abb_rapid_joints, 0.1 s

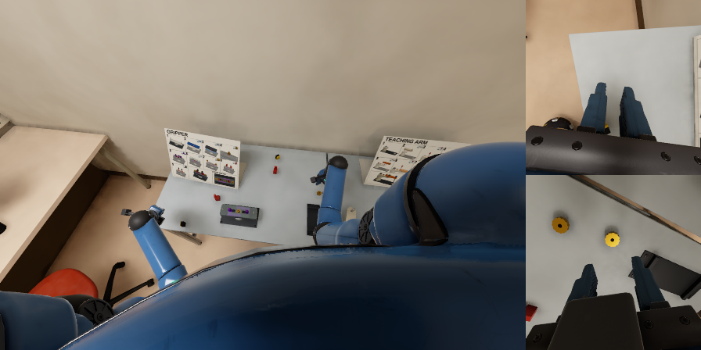R joints 34 5 87 1 -93 43, 403 -433 100, 0 1 -100, -98 -21 -1, 47. L joints 25 -5 99 0 -66 -155, 468 397 127, 43 20 -88, 72 -66 20, 21. Torso joints 839. Base. Head -16 60. Camera 94 -18 948, 48 -13 -87, -27 -96 0
T_ROB_R: MoveAbsJ [34.4,5.4,87.4,0.7,-93.1,43.4], vmax, fine, tool0;
T_ROB_R: g_MoveTo 47.4;
T_ROB_L: MoveAbsJ [25.1,-5.3,99.3,0.2,-65.9,-155.0], vmax, fine, tool0;
T_ROB_L: g_MoveTo 20.8;
Set_torso [839.1];
Set_base [0.0,0.0,0.0];
Set_head [-15.7,60.2];

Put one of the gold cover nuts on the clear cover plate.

T_ROB_R: MoveAbsJ [35.2,6.6,82.7,0.0,-89.4,40.5], vmax, fine, tool0;
Set_base [0.0,-0.2,0.0];
